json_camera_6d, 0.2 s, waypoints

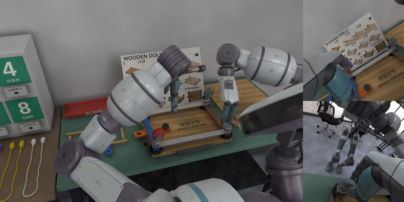R 314 63 1020, 2 82 57, -15 57 -81, 14, tips 22 36 153, 28 72 155, 6 68 155. L 69 -6 988, 3 82 57, 25 55 -80, 119, tips 21 14 152, 30 -130 154, 6 -130 154. Base. Camera 771, -3 -82 -57
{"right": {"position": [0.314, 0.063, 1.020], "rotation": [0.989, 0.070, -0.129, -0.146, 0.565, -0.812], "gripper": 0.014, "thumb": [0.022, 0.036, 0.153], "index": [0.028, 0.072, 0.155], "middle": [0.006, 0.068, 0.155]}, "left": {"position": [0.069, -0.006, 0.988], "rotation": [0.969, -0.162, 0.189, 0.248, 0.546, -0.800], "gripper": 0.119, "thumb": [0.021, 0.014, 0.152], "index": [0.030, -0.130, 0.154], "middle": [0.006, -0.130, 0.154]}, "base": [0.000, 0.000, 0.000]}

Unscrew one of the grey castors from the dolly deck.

{"right": {"position": [0.316, 0.064, 1.020], "rotation": [0.999, -0.041, 0.016, 0.037, 0.570, -0.821], "gripper": 0.001, "thumb": [0.025, 0.062, 0.145], "index": [0.029, 0.049, 0.146], "middle": [0.007, 0.058, 0.150]}, "left": {"position": [0.070, -0.007, 0.988], "rotation": [0.969, -0.162, 0.189, 0.247, 0.546, -0.800], "gripper": 0.119, "thumb": [0.021, 0.014, 0.152], "index": [0.030, -0.130, 0.154], "middle": [0.006, -0.130, 0.154]}, "base": [0.000, 0.000, 0.000]}
